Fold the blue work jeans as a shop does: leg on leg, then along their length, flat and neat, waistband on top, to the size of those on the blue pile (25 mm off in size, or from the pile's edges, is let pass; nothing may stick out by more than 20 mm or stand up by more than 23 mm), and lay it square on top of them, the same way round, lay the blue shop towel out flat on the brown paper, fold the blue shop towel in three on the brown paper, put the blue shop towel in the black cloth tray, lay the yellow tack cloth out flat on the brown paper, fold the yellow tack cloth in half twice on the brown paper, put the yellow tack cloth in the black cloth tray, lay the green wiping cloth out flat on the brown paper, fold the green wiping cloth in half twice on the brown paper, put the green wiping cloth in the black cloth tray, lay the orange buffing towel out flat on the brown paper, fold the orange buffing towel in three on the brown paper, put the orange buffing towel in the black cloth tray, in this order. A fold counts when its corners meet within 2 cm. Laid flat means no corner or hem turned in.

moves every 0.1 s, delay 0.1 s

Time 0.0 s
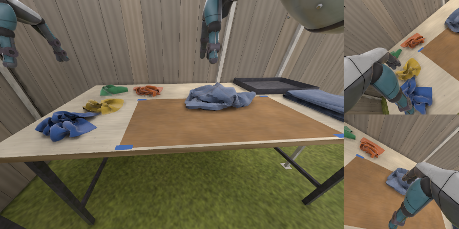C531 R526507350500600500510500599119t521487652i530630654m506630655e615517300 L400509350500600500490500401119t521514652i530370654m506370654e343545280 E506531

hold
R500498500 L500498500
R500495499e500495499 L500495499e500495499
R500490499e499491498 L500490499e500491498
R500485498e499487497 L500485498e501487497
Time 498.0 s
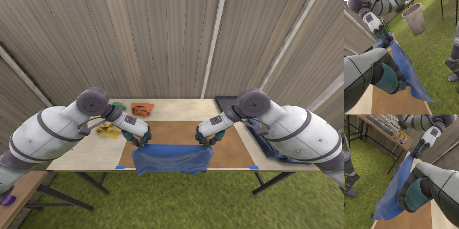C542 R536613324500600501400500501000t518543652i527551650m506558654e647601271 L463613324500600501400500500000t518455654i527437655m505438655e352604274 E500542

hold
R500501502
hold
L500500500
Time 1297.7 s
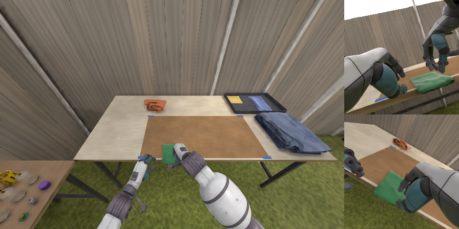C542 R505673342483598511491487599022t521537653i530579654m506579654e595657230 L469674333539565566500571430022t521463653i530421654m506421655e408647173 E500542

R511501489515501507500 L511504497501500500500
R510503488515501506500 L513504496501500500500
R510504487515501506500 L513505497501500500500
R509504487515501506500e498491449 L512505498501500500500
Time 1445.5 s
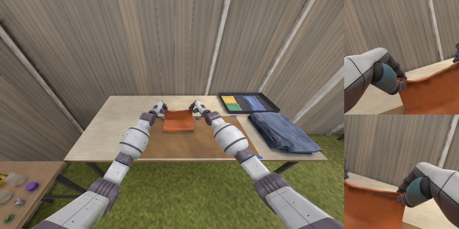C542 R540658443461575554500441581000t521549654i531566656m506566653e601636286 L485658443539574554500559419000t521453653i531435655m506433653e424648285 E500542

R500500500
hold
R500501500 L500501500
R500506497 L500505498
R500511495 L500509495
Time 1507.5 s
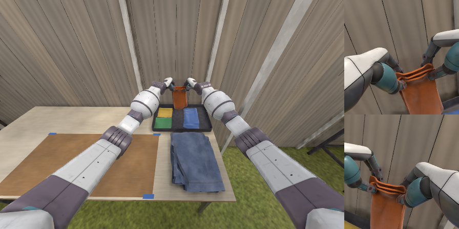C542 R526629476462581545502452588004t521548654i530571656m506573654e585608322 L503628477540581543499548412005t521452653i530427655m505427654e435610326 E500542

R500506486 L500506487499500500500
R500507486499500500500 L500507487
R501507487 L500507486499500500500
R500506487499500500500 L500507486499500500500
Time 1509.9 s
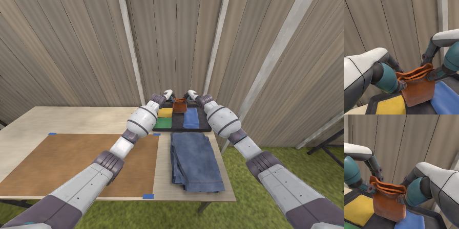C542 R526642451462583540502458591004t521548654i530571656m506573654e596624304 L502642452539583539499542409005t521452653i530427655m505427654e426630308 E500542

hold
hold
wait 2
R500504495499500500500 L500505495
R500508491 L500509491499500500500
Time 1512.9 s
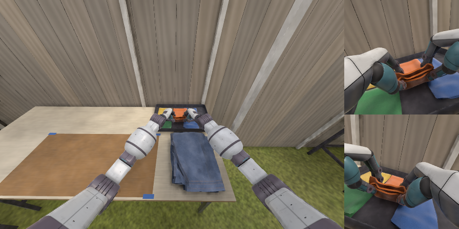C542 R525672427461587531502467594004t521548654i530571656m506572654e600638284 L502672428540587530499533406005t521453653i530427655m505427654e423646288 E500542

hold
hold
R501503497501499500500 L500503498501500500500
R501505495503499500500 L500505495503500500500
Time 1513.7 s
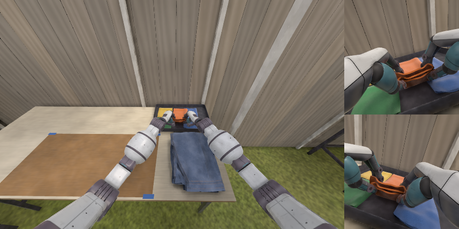C542 R525675425461585536501462592004t521548654i530571656m506572654e599641279 L502675426540585535499538408005t521452653i530427655m505427654e423649283 E500542

R500504496503500500500 L500504497
hold
hold
hold
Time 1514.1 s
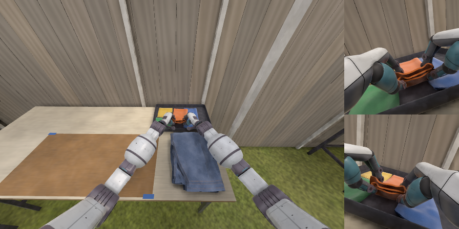C542 R525676423461583539501458591004t521548654i530571656m506573654e599643276 L502676424540583539499542409005t521452653i530427655m505427654e423651280 E500542

hold
hold
R501499498t502516494i499488495m501496498 L500498498t502487495i500511496m501504498
R501498496t501505497i500497497m500501499 L500497496t501497498i500503498m500499499
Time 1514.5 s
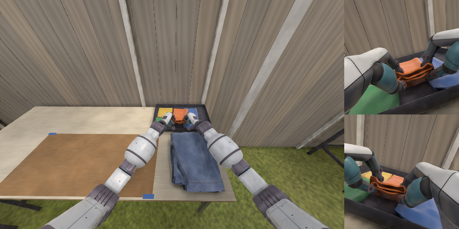C542 R525676423461583539501458591004t521548654i530571656m506573654e599643276 L502677424540583539499542409005t521452653i530427655m505427654e423651280 E500542

R500498497t501492499i500507499m500507500 Lt500509500i500495499m500494500e496499500
Rt500487499i500509499m500508500 Lt500512500i500492499m500492500
Rt500486500i500509500m500508501 Lt500513501i500492500m500493501
Rt500491500m500504500 Lt500508500
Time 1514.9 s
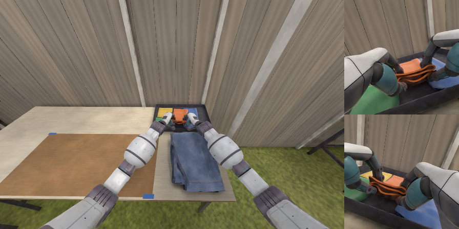C542 R525676422461583539501458591015t521542653i530577655m506578654e599644275 L502675424540583539499543409016t521459653i530423654m506422654e422650280 E500542

Rt500497500i500502500m500501500 Lt500502500i500498500m500499500
Rt500501500
Ri500499500 Li500501500
hold
hold
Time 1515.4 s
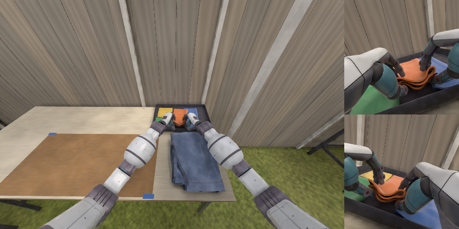C542 R525676422461583539501458591027t521535653i530581655m506582654e599644275 L502676424540583539499542409026t521466653i530419654m506419654e422650280 E500542

R500499498 L500499498
R500498496 L500498496
R501497494 L500497494
R501497494 L500496494
R500497494 L500497494
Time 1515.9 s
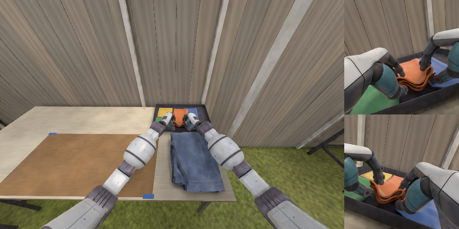C542 R525675421461583539501458591027t521535653i530581655m506582654e600644274 L502675422540583539499542409026t521466653i530419654m506419654e422651278 E500542

R500497494 L499498495
R500498494e504500496 L499497495
R500497495 L500496494
R499496495 L500497494
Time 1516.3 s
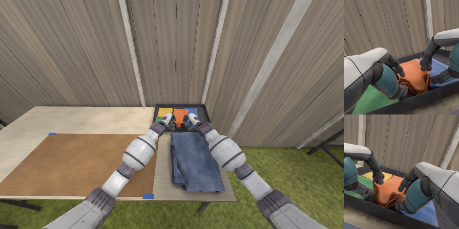C542 R526674418461583539501458591026t521535653i530581655m506582654e601644272 L502674420540583539499542409026t521466653i530419654m506419654e421652276 E500542

R500497495 L500497495
R500498496 L500497497
hold
R500500500
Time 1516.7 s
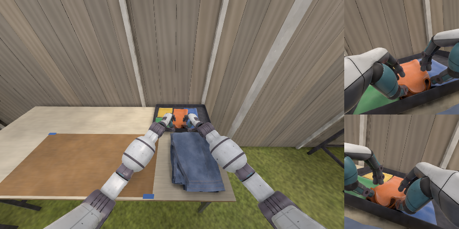C542 R526672416461583539501458591026t521535653i530581655m506582654e602644270 L502672417540583539499542409026t521466653i530419654m506419654e420652275 E500542

hold
hold
hold
R503500500 L497500499
R507500500 L493500499
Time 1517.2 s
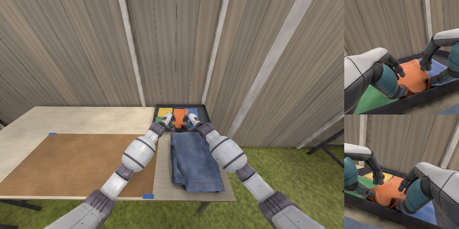C542 R525672416461583539501458591026t521535653i530581655m506582654e602644270 L502672417540583539499542409026t521466653i530419654m506419654e420652275 E500542

R509500499 L492500499
R508500499 L493499500
R508500499 L492500499
R508499499 L492500499
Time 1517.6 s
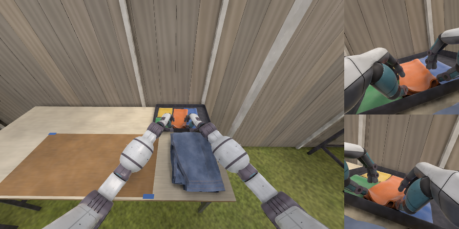C542 R529672416461584539501458591026t521535653i530581655m506582654e604643270 L499672417540583539499542409026t521466653i530419654m506419654e418652274 E500542

R508499499 L492500499
R508499499 L492499499
R508500499 L492499499
R507499499 L492499499
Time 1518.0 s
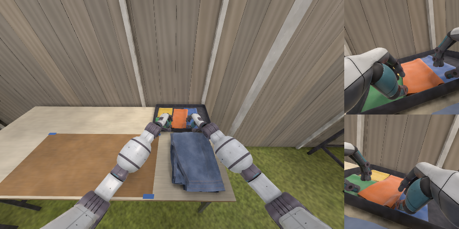C542 R532672415461583539501458591026t521535653i530581655m506582654e607642269 L495672417540583539499542409026t521466653i530419654m506419654e415652273 E500542

R507499499 L492499500
R508499499 L492499500
R508499499 L492498499
R507498500 L493498499
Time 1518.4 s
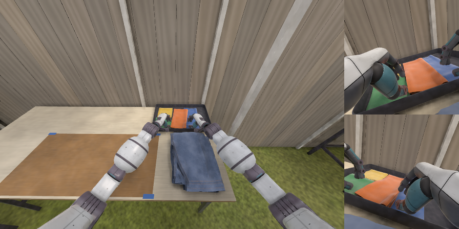C542 R536672415461583539501458591026t521535653i530581655m506582654e610641268 L492672416540583539499542409026t521466653i530419654m506419654e412651273 E500542

R504499500 L496499499
hold
R500500500
hold
R501498500t500497500i500502500m500502500 L500498500t500502500i500497500m500498500
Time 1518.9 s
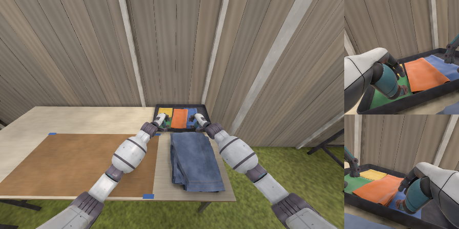C542 R537671415461583539501458591026t521535653i530581655m506582654e612640268 L490671416540583539499542409026t521466653i530419654m506419654e410651272 E500542

R502490500498500500500t500494500i500506500m500506500 L498490501498500500500t500506500i500494500m500494500
R503482501497500500500t500491500i500509500m500509500 L495482502497500500500t500509500i500491500m500491500
R504477501496500500500t500489500i500511500m500511500e512487509 L494477502496500500500t500511500i500489500m500489500
R504479500495500500500t500489500i500511500m500511500 L494480501495500500500t500511500i500489500m500489500
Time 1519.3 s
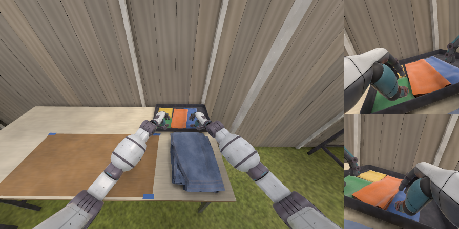C542 R538667415461584538501460591037t521530653i530586655m506587654e613638269 L488667417540584537499541409036t521471653i530414654m506414654e408649274 E500542

R504477502495500500500t500488500i500511500m500511500 L494477503495500500500t500511500i500489500m500489500
R505477503494500500500t500489500i500510500m500510500 L494478503494500500500t500511500i500490500m500489500e488485518
R506477504493500500500i500507500 L494477504493501500500i500493500m500493500
R505477504493500500500 L493477504493501500500
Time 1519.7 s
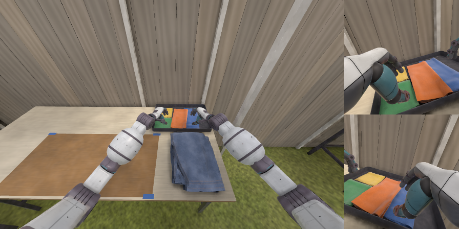C542 R540657415461587531501467594064t521516653i530600655m506600654e618632274 L486657417540587530500533406063t521484653i530400654m506400654e404644280 E500542

R505479504493500500500e509482517 L493478503493500500500
R505478505493500500500 L494477503493500500500
R506477505493499500500 L494477504493500501500
R505479503494499500500 L494478504494500501500
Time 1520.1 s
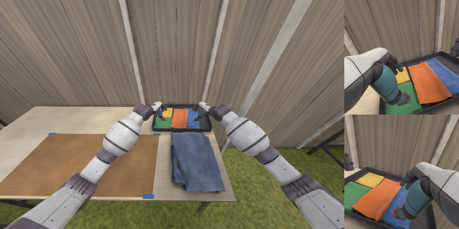C542 R543648417461590522502477597071t521512653i530603655m506604654e621625281 L483648418540589521499523403071t521488653i530397654m506396654e401638288 E500542

R503488502496500500500 L497487502496500500500
R501496501 L499496501
L500500500
R500498500
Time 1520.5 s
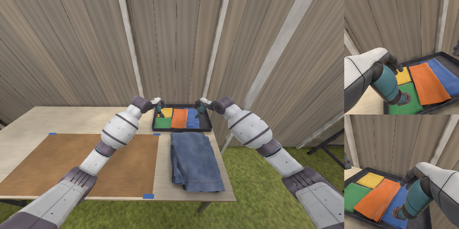C542 R544643417461591516501483599071t521512653i530604655m506604654e622621285 L482642419539591515499517401071t521488653i530397654m506396654e400635292 E500542

hold
hold
R500501500 L500501500
R500501501 L500501501
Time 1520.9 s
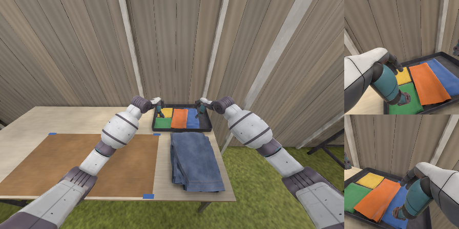C542 R544642418461591516501483599071t521512653i530604655m506604654e622621285 L482642419539591516499517402071t521488653i530397654m506396654e400635293 E500542

hold
hold
hold
R497505504502494497500t501506500i500497500m500497500
R495510508503489494500t501508500i500493500m500493500
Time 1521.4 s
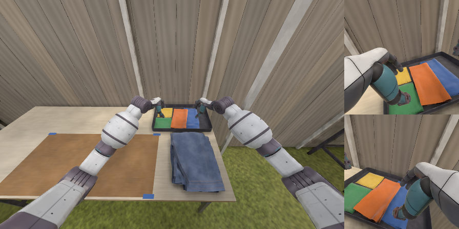C542 R544642418461591516501483599071t521512653i530604655m506604654e622621285 L482642419539591516499517402071t521488653i530397654m506396654e400635293 E500542

R494512511503487493500i500490500m500490500
R493512511503486493500t500504500i500495500m500495500
R493511510503486493500t500503500i500495500m500495500
R494510510503487493500t500503500i500497500m500497500
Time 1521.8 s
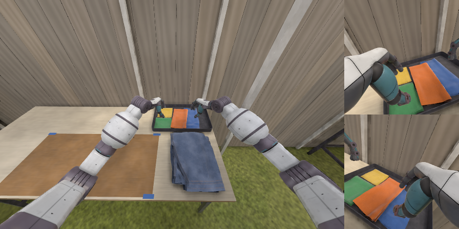C542 R541647422468594514481479596055t522520653i530595655m506595654e621618290 L482642419539591516499517402071t521488653i530397654m506396654e400635292 E500542

R494511510503487493500t500503500
R493512510503486493500t499500500m500499500
R493511510504486493500t500505500i500496500m500498500
R493511510504487493500t500502500i500499500m500499500
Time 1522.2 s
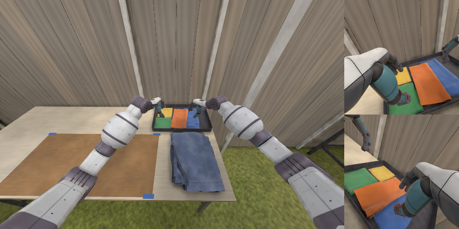C542 R539653426476596512459479589050t522522653i530592655m506592654e618614297 L482642419539591516499517402071t521488653i530397654m506396654e400635293 E500542

R493512510503487493500t500503500i500498500m500499500
R493512510502486493500t500499500i500502500m500501500
R493512510502486493500
R493512511502487493500
